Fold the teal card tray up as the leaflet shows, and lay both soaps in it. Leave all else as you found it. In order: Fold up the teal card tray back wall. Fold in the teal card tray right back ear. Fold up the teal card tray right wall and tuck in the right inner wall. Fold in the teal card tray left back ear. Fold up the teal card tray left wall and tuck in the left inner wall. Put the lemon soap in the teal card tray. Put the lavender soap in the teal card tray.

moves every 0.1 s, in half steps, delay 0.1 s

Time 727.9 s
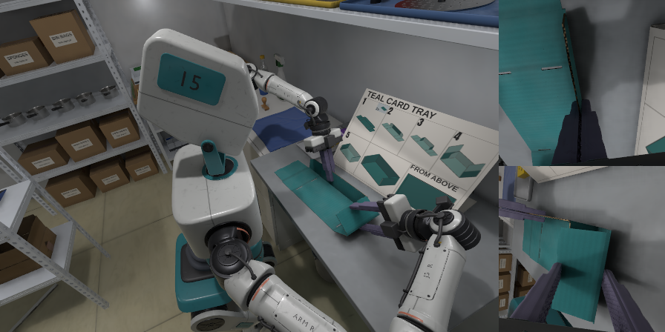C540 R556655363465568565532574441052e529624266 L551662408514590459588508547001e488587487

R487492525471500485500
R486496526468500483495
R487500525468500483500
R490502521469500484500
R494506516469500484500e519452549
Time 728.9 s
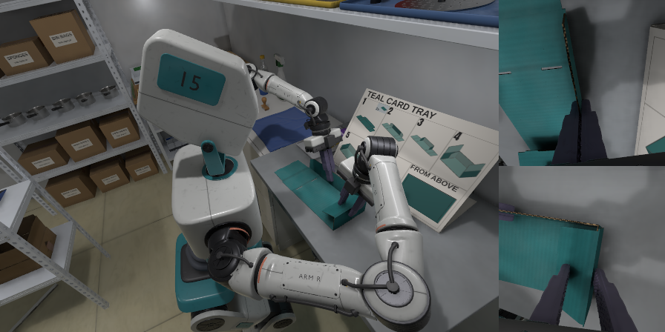C540 R552659371493599513547514413035e540603290 L551662408514590459588507547001e488587487

R503528498478500488500
R502524499487500491500
R502518499496500498500
hold
hold
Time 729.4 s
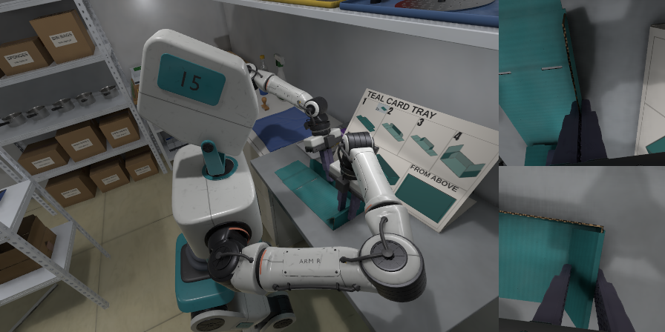C540 R552663370500600500548500412031e541601296 L551662408515590459588507547001e488587486

hold
hold
R502504496500500500491
R505506492498500501490
R506506491498500501483
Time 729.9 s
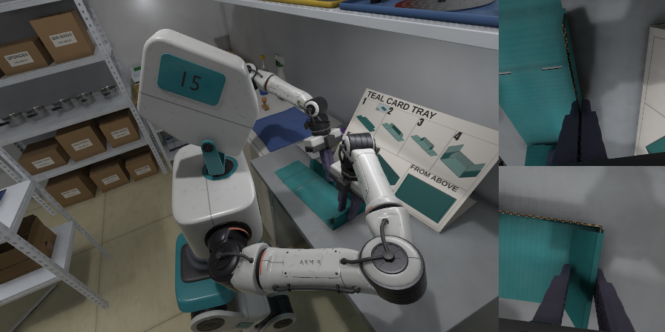C540 R552663370500600500547500412031e541601295 L551662408515590459588507547001e488587486

R506504491500500500477
R506502491
R505502492497500499492
R504504495497500499495
R503506498
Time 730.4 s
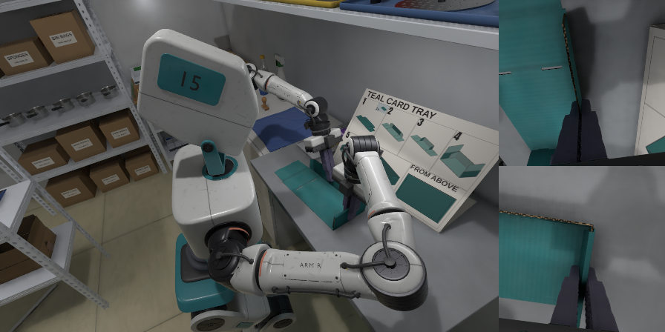C540 R553663368500600501548501412006e541602293 L551662408515590459588507547001e488587486

R502512499
R503520498
R504526495
R504532495
R505534492
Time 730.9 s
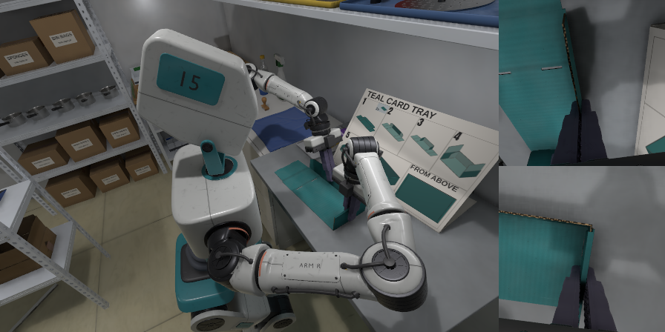C540 R554665368500600501548500412006e541603293 L551662408515590459588507547001e488587486

R505536492
R505532492
hold
R502514496
R499504498
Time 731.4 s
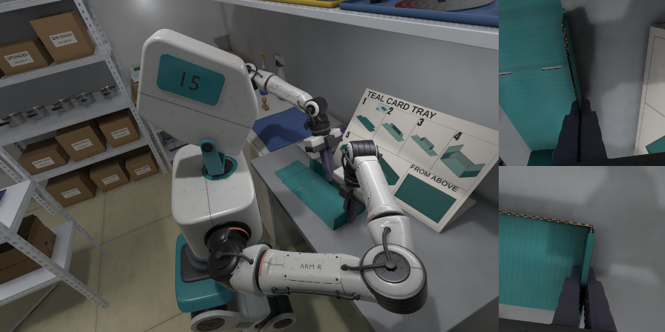C540 R554667368500600501548500412007e541604293 L551662408515590459588507548001e488587486

R498502501
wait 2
R500502500 L500504500501500502519
L500500500
L500496500
L499488503504502502500
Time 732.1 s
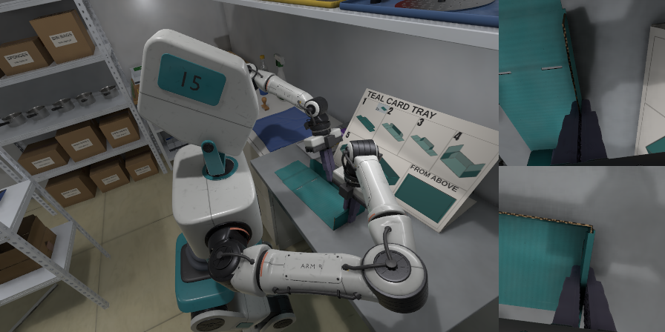C540 R554667368500600500548500412006e541603293 L551662408514590459588508548001e488587486

L494474513514502508500
L492462524526502512500
L489446531533502515500
L488436536534504512480e501452450
L484452553522518505500e484474486
